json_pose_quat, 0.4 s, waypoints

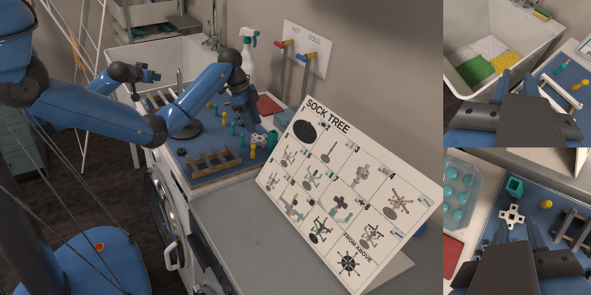R 678 -146 944, 25 -32 -91, -83 -56 -3, 36. L 486 326 949, 68 56 -47, 64 -77 0, 28. Base. Camera 173 -928 1570, 35 71 -62, 90 -44 0
{"right": {"position": [0.678, -0.146, 0.944], "rotation": [0.084, 0.863, -0.462, 0.188], "gripper": 0.036}, "left": {"position": [0.486, 0.326, 0.949], "rotation": [0.173, -0.806, -0.291, -0.485], "gripper": 0.028}, "base": [0.000, 0.000, 0.000]}

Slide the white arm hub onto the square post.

{"right": {"position": [0.700, -0.118, 0.918], "rotation": [0.154, 0.771, -0.595, 0.168]}}
